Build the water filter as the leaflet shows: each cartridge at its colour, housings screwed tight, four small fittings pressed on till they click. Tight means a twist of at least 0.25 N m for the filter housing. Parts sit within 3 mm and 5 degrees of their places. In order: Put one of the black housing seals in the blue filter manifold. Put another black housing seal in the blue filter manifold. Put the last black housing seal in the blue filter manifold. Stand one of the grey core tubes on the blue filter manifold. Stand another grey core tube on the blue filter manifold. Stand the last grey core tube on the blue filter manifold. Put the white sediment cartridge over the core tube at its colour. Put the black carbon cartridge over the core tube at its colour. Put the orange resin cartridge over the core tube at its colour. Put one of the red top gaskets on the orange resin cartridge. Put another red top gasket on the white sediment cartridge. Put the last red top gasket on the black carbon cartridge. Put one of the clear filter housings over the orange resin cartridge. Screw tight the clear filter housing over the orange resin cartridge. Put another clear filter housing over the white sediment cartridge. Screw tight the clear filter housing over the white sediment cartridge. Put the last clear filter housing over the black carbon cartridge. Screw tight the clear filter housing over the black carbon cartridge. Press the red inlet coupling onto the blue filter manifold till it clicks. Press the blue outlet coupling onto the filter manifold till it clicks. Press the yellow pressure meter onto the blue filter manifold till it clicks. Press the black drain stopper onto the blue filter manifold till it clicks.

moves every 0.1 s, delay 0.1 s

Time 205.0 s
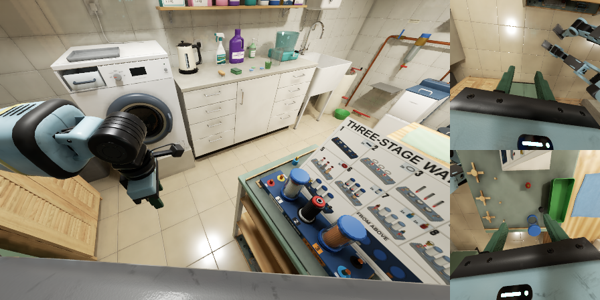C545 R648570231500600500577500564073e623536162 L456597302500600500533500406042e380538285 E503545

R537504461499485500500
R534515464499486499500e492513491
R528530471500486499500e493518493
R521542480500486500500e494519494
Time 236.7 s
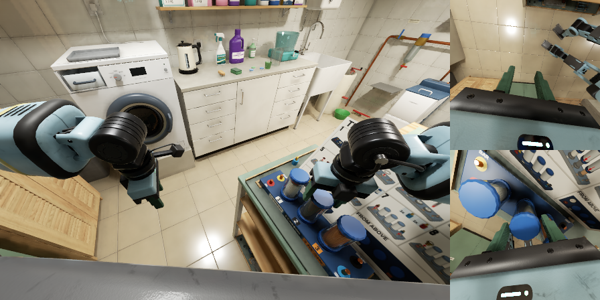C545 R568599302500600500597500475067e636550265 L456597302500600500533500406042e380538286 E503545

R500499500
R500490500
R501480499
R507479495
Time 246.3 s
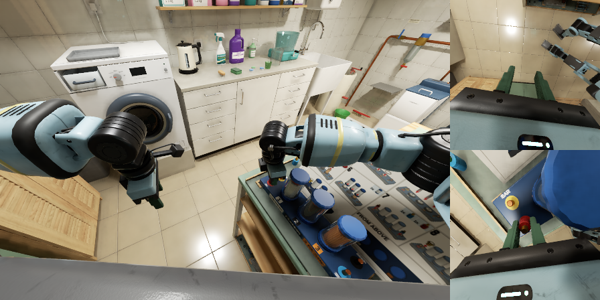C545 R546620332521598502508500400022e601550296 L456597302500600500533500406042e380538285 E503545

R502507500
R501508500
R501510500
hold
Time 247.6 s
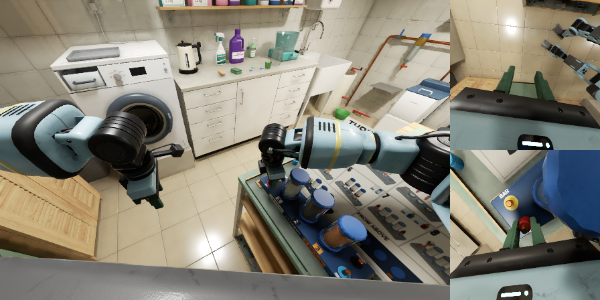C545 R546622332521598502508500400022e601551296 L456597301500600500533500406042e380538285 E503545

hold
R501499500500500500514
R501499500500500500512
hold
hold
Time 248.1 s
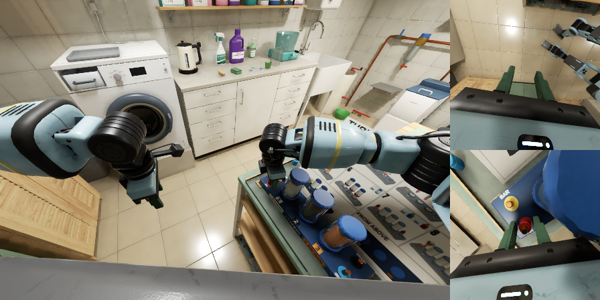C545 R546621332521598502508500400034e601551296 L456597302500600500533500406042e380538285 E503545

R500493500 L495501500
R501481499 L486501500
R500466499500500502500 L474501501
R499454499499500505500 L464500501
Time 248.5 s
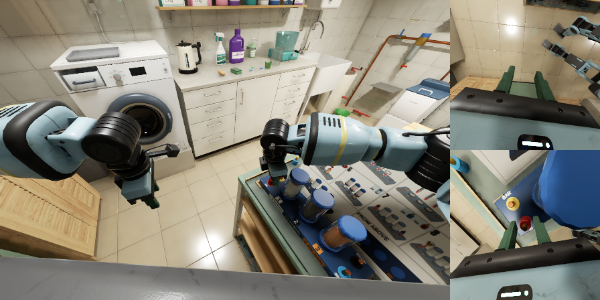C545 R547616332520598502508500400034e602549296 L452597301500600500533500406042e378538283 E503545

R498449499499500508500 L457499501
R497448500499500511500 L454500501
R498454500499500512500 L455500501
R499464501499500509500 L457500502
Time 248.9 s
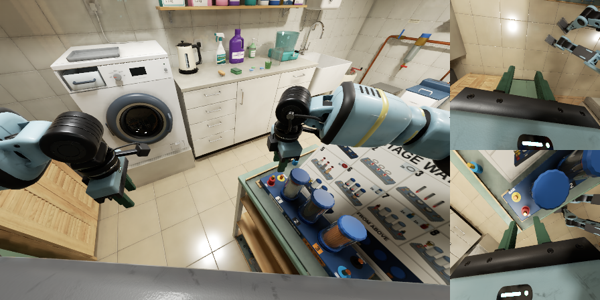C545 R546594332507600501508500400034e607541293 L433597302500600500533500406042e367541268 E503545

R499477500499500506500 L462500503
R499490501 L470501503
L481501502
hold
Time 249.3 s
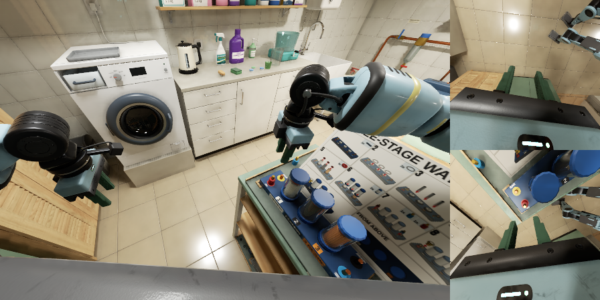C545 R545586332500600500508500400034e610538291 L418597303500600500533500406042e360543252 E503545

L499500500
hold
hold
B500500499
B500502494
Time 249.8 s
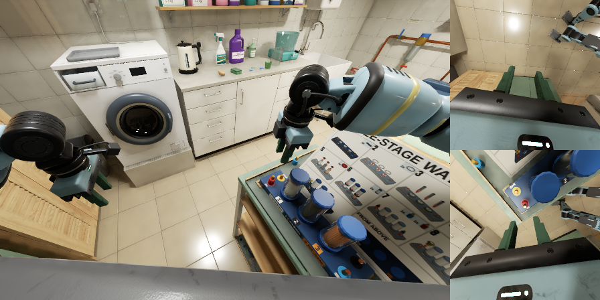C545 R545586332500600500508500400034e610538291 L417597303500600500533500406042e359543252 E503545

B501503487
B502505479
R500500500 B502507472
B502509466
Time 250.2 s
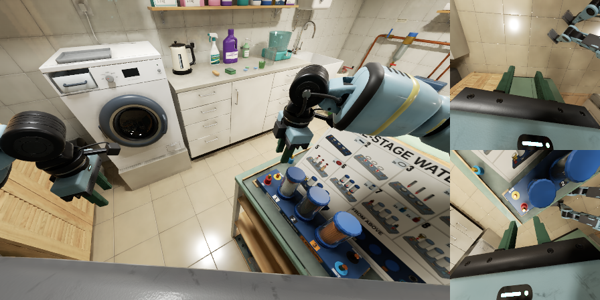C545 R545586332500600500508500400034e610538292 L417597303500600500533500406042e359543250 E503545

B503510460
B504511454
B504513447
B505514442
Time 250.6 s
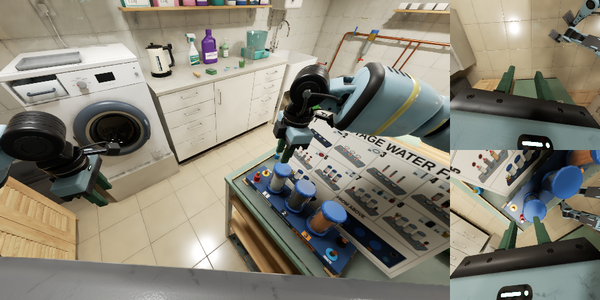C545 R545586332500600500508500400034e610538293 L418597303500600500533500406042e359543249 E503545

B505516437
B505517433
L500500500 B506518428
B507518425
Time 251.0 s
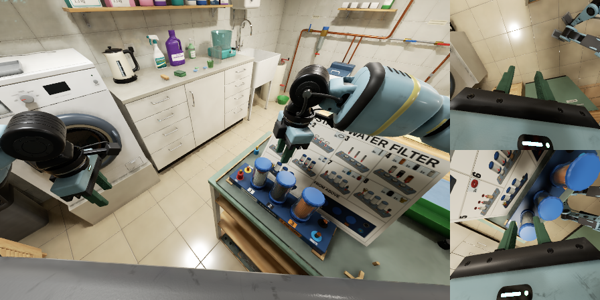C545 R545586332500600500508500400034e609538294 L418597303500600500533500406042e360543248 E503545

B507519422
B507520419
B507520417
B507520416
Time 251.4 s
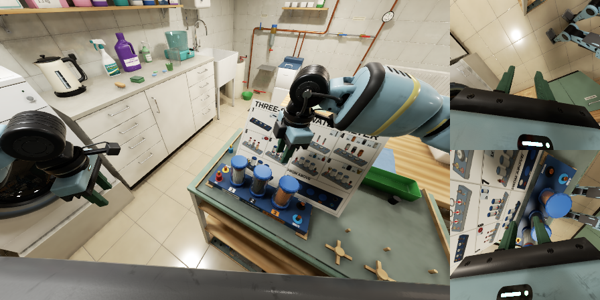C545 R545586332500600500508500400034e609538294 L418597303500600500533500406042e359543247 E503545

B507521415
B507521414
B507521414
B507520416
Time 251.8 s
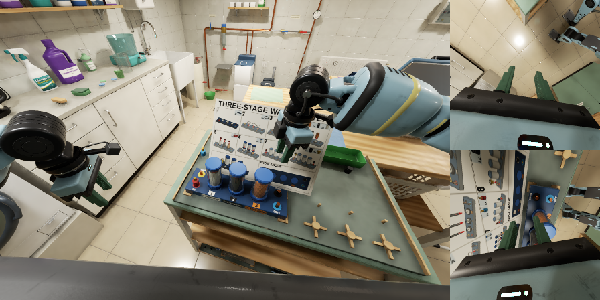C545 R545586332500600500508500400034e609538294 L418597303500600500533500406042e360543247 E503545

B507520418
B507520420
B507519422
B506518425
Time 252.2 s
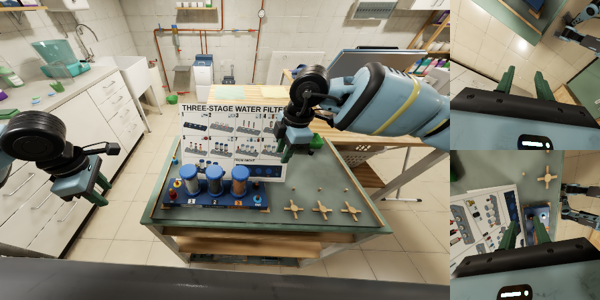C545 R545586332499600500508500400034e609538294 L418597303500600500533500406042e360543248 E503545

B506517429
B505516433
B505515438
B504514443
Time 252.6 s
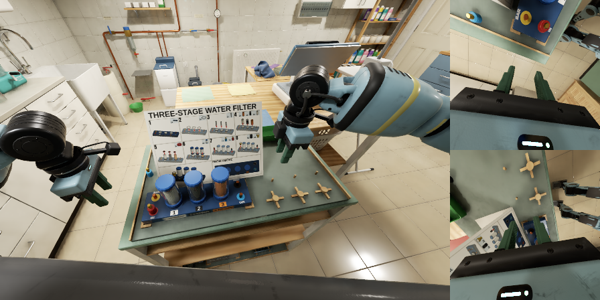C545 R545586332500600500508500400034e609538293 L418597303500600500533500406042e360543248 E503545

B504513449
B504512455
B503510461
B502508467
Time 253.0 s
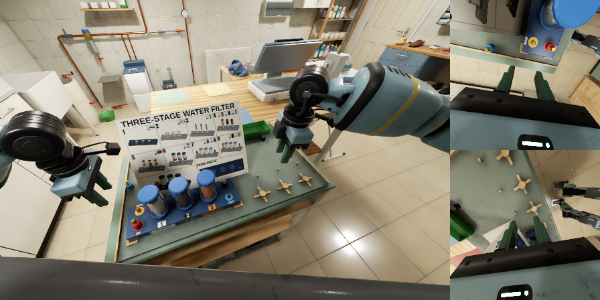C545 R545586332500600500508500400034e610538292 L418597303500600500533500406042e360543250 E503545

B502506473
B501505480
B501503488
hold
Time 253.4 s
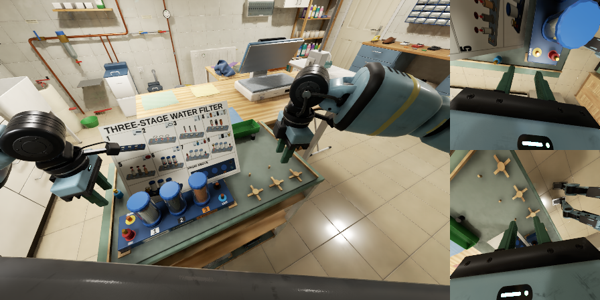C545 R545586332500600500508500400034e610538291 L418597303500600500533500406042e359543251 E503545

hold
hold
hold
hold
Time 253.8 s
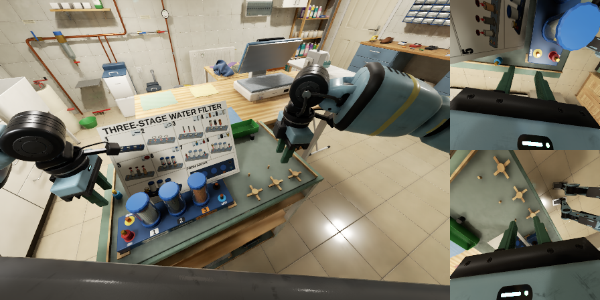C545 R545586332500600500508500400034e610538291 L418597303500600500533500406042e359543252 E503545

L493505500501499497500
L485510501502498493500
L476516506504497490500
L471519512505497487500
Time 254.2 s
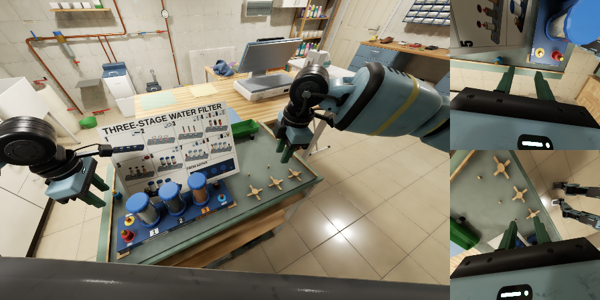C545 R545586332500600500508500400034e610538291 L413600303507600502535500406042e358544247 E503545

L473522519505497486500
L478524525506496486500
L484522531506496487500
L490518534506496488500
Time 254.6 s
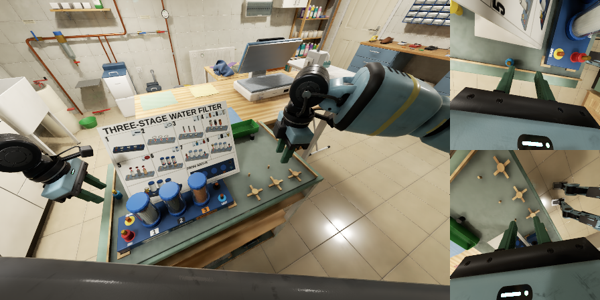C545 R545586332500600500508500400034e610538291 L402611314529595512540500408042e356546237 E503545

L495515526504498491500
L498513514503499495500
L501508506
hold
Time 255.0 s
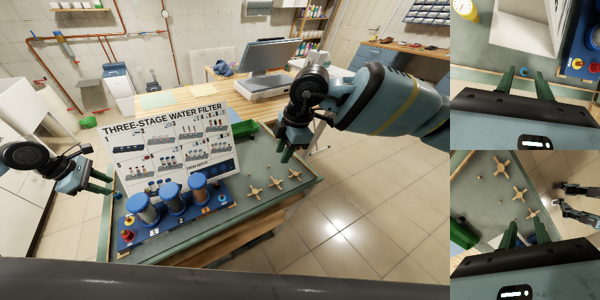C545 R545586332500600500508500400034e610538291 L400616321537592517542500409042e357547241 E503545

L501501500
hold
hold
hold
L501508498500499499500
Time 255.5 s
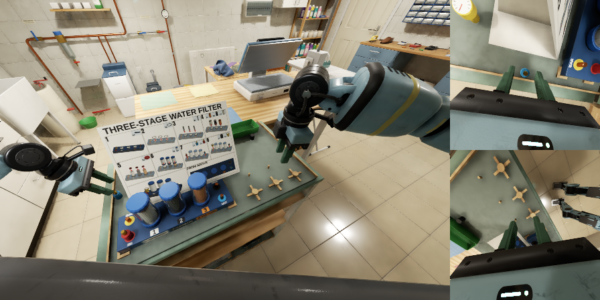C545 R545586332500600500508500400034e610538291 L401616321536592517542500409042e357547241 E503545

L503517497
L503524497
L502526498
L501522498
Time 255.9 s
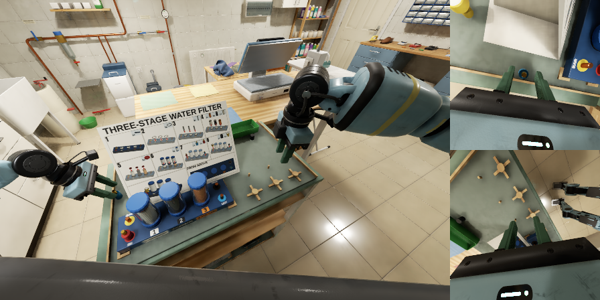C545 R545586332500600500508500400034e610538291 L402623320537591518543500410042e357548242 E503545

L500514499500500500472
L499506500
hold
hold
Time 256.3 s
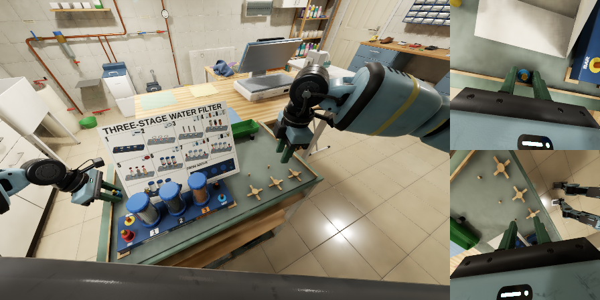C545 R545586332500600500508500400034e610538291 L402629320537591517543500410025e357549244 E503545

L500501500
hold
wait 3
L500489500499498500500
L500476500499494500500
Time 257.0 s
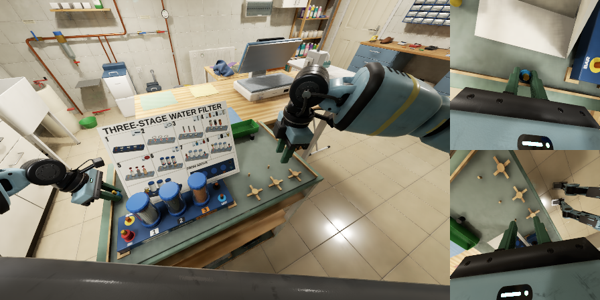C545 R545586332500600500508500400034e610538291 L402628320537591517544499410022e357549243 E503545

L500460501500489500500
L500451502500485500500
L498446502500483500500
L499446502500482500500
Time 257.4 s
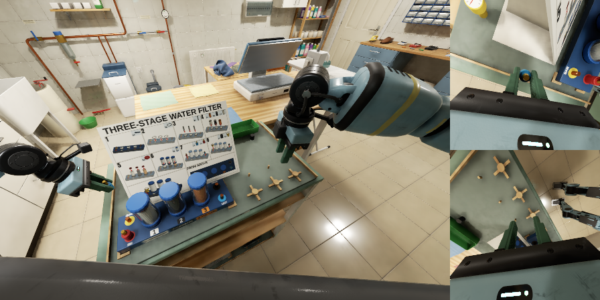C545 R545586332500600500508500400034e610538291 L402611321533591523559499419022e356546238 E503545

L506446501500482500500
L516448500500482500500
L528457499500482500500
L539467499499482500500
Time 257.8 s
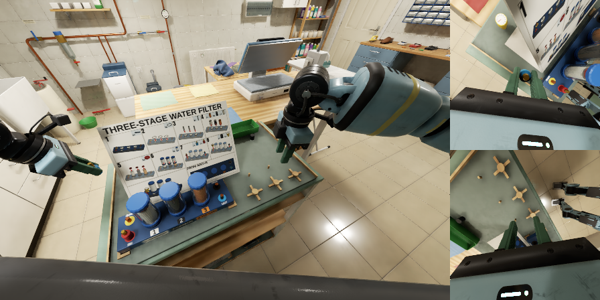C545 R545586332500600500508500400034e610538291 L406588321526591532578500438022e356544235 E503545

L547477499499482500500e505493534
L551485498500482500500e509489540
L552491498500482500500
L553495498500482499500
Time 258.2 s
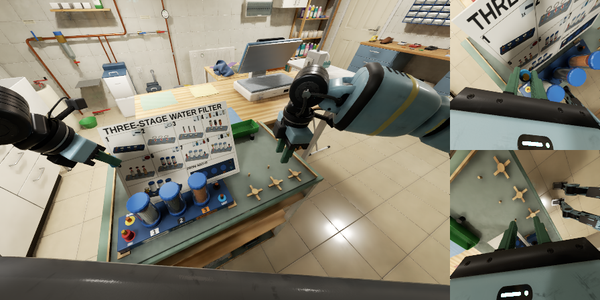C545 R545586332500600500508500400034e610538291 L426580320516591537592500461022e358541248 E503545

L554494500500482499500
L554493500500482499500e537483560
L554493499500482500500e545479559
L553493498500482500500
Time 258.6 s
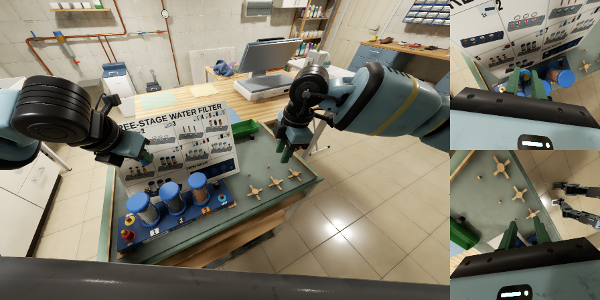C545 R545586332500600500508500400034e610538291 L452576320504591540599500489022e375533279 E503545

L553494498500482499500
L552495498500482499500
L552494496500482500500e564483536
L551494495500483500500e565483528
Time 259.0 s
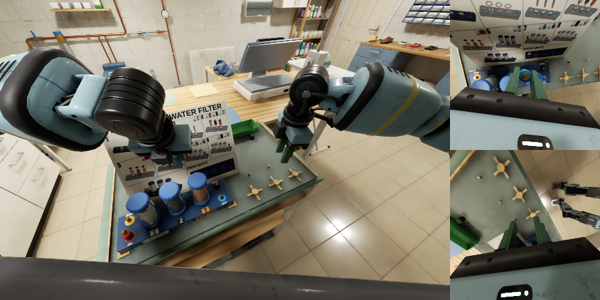C545 R545586332500600500508500400034e610538291 L472574319495591540599500513022e394528295 E503545

L550502496500483500500e564490522
L548514497500482499500
L539529499500482499500
L527543501500482500500
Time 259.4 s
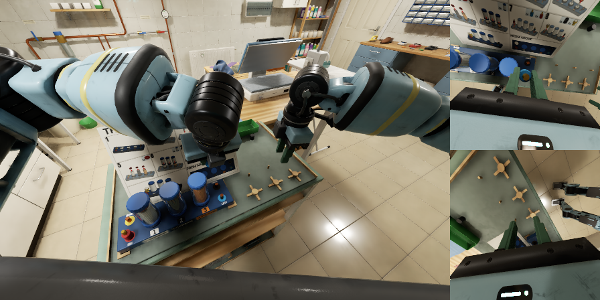C545 R545586332500600500508500400034e610538291 L493577318484591537592500539022e422524305 E503545

L514551502500483499500
L505554502501483499500e517530506
L500554499500483499500e514529504
L499551497500483500500
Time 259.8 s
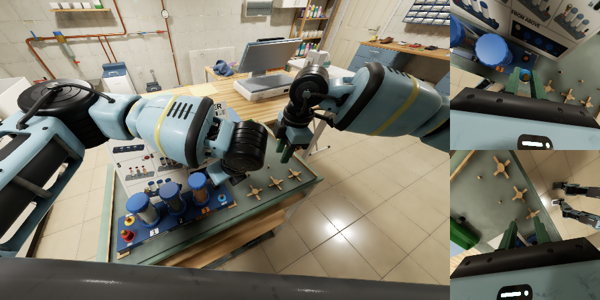C545 R545586332500600500508500400034e610538291 L498602319474591531577500564022e437538309 E503545

L499539497500488500500
L499527498500493500500
L500513498
L500505499500499500500
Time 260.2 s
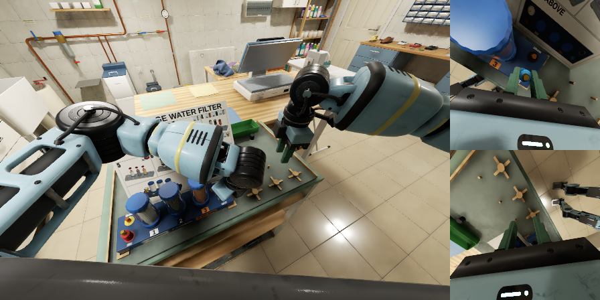C545 R545586332500600500508500400034e610538291 L498614318470591528568500573022e439545310 E503545

L500501499
hold
L500500500
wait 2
L500500500
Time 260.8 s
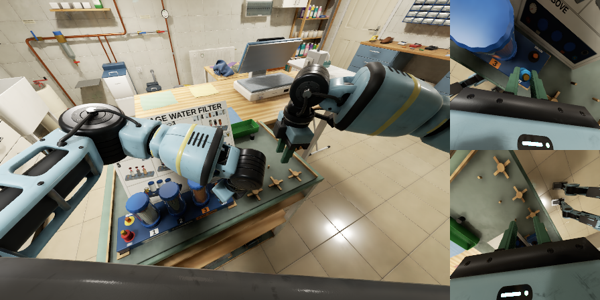C545 R545586332500600500508500400034e610538291 L498615317470591528568500574022e440546310 E503545

L500502499
L500504498
L500505498
L500505498
L500506499
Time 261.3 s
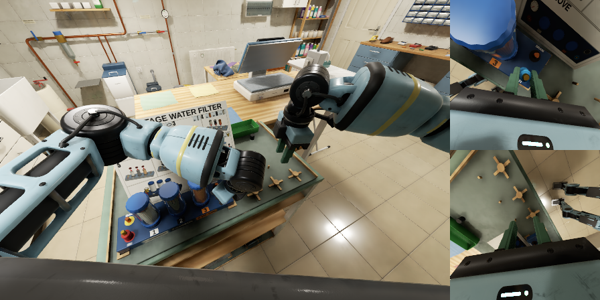C545 R545586332500600500508500400034e610538291 L498616317470591528568500574022e440547310 E503545

L500506499
L500508499
L499510499
L499511499
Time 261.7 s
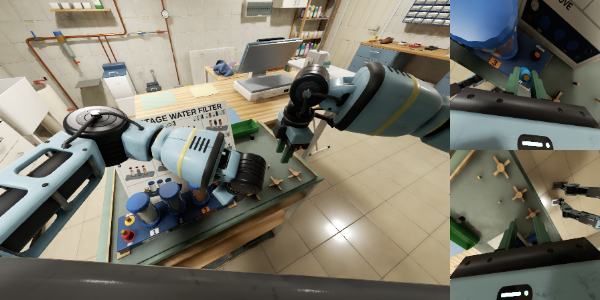C545 R545586332500600500508500400034e610538291 L498617317470591529568499574022e440548310 E503545

L499507499
L499506498
L499507498
L500508498
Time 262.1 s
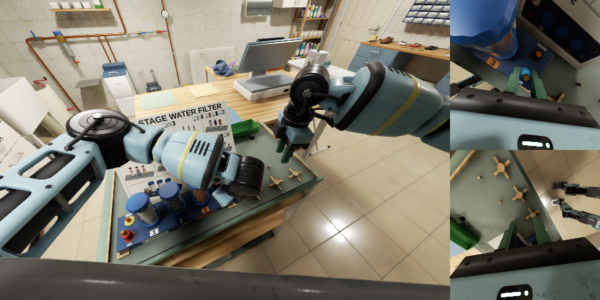C545 R545586332500600500508500400034e610538291 L498620317470591528568499574022e440550310 E503545

L500509498
L500509498
hold
hold
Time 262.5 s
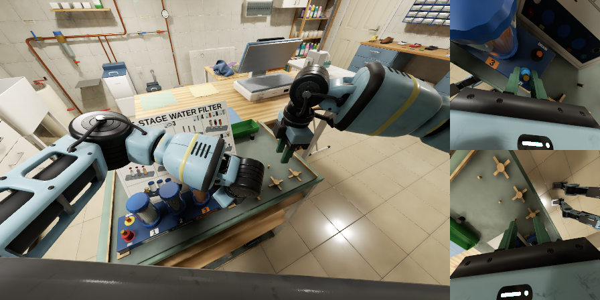C545 R545586332500600500508500400034e610538291 L498621317470591528568499574022e440551310 E503545

L500504498
L500502497e500498500
L500500497
L501499497
L501498497
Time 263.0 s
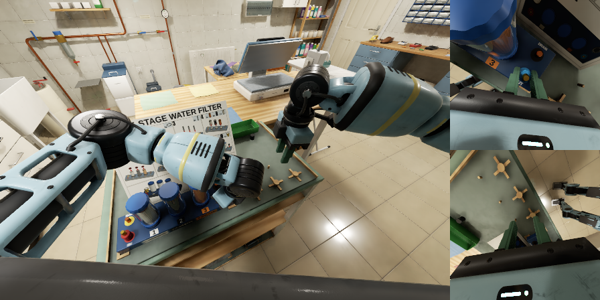C545 R545586332500600500508500400034e610538290 L498621317470591528568500574022e440550309 E503545

hold
hold
L500500499500500500500
hold
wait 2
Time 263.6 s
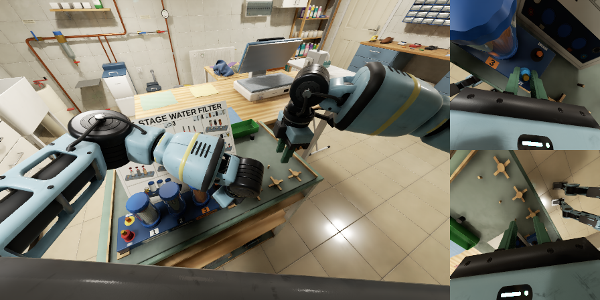C545 R545586332500600500508500400034e610538291 L498621317470591528568500574022e440550310 E503545

L500500500
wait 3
L500500500500500500515
L500500500500500500512
hold
hold
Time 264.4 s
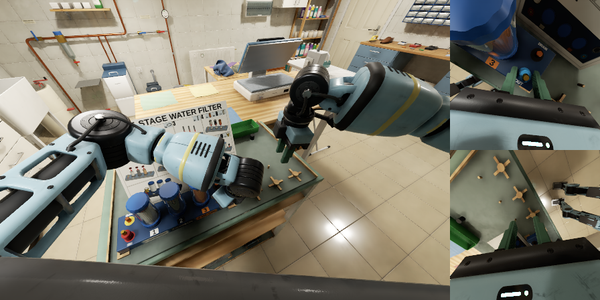C545 R545586332500600500508500400034e610538291 L498621317470591528568500574035e440550310 E503545

L500497500
L499486500
L499475501499499500500
L500471503
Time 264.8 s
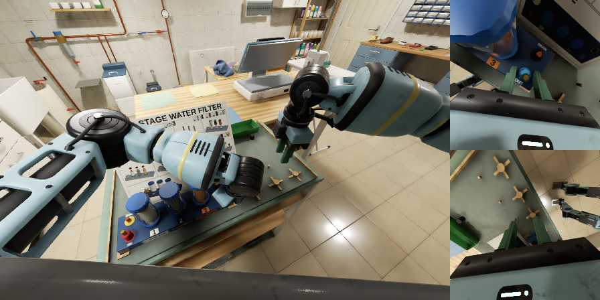C545 R545586332500600500508500400034e610538291 L498619317470591528568499574034e440549310 E503545

L502471508499499499522
L505471519497497497500
L504470528495494495500e494485500
L493467530495493494500e484483499
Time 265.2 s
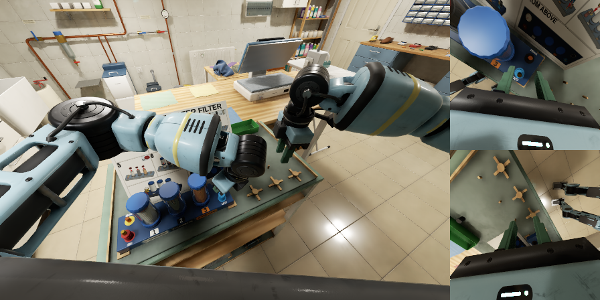C545 R545586332500600500508500400034e610538291 L499606321472593525566500575049e438543310 E503545

L482464528495493493500e473483497
L474462526495493493500
L471462524495492493500
L469463523495492493500
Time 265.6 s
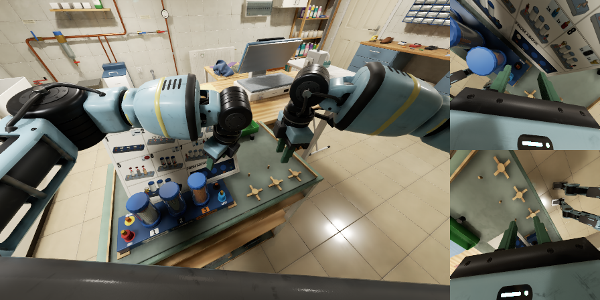C545 R545586332500600500508500400034e610538291 L491589335480597514556500583056e425535308 E503545

L468462524495493492500
L467464523496493492500
L465466523496492493500
L464470525496492493500
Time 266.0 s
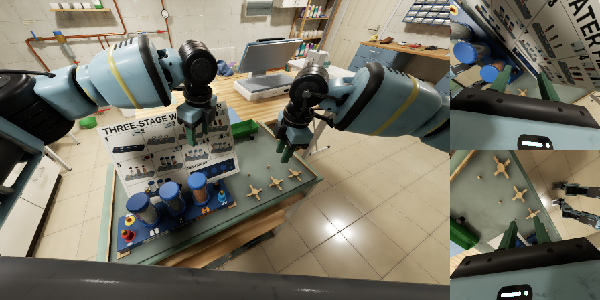C545 R545586332500600500508500400034e610538291 L479575343490599506548500588056e416531305 E503545

L464473526496492492500
L463475528496492492500e488491494
L463479531497493492500
L466490537497493492500
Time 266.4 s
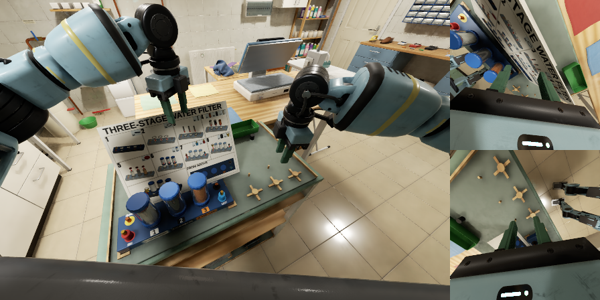C545 R545586332500600500508500400034e610538291 L463562354501600499537500593056e409528302 E503545

L468502541498493492500
L467515535498493493500
L465524526498493493500
L464533517498493492500
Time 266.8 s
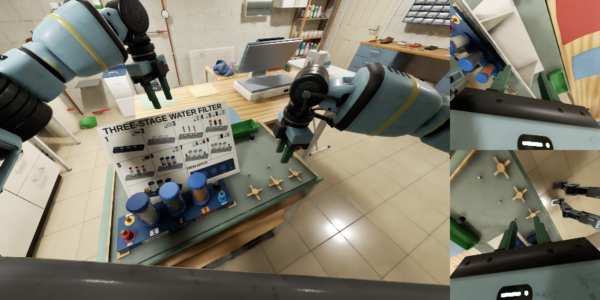C545 R545586332500600500508500400034e610538291 L448562369514599496527500596056e411529303 E503545

L465537510499493492500
L468540502499492492500
L472542496499492491500e467524487
L475545492499492491500
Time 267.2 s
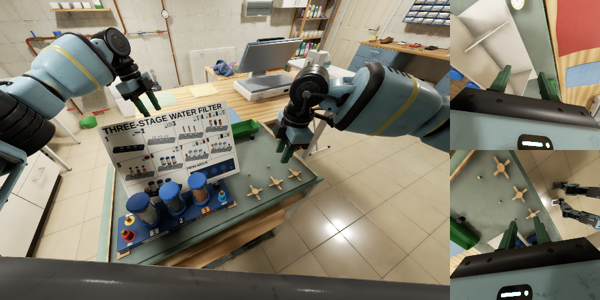C545 R545586332500600500508500400034e610538291 L433577374526596495517500599056e404538302 E503545

L476546491499492491500
L476546490499493491500
L476546489500493491500
L476546489500492491500
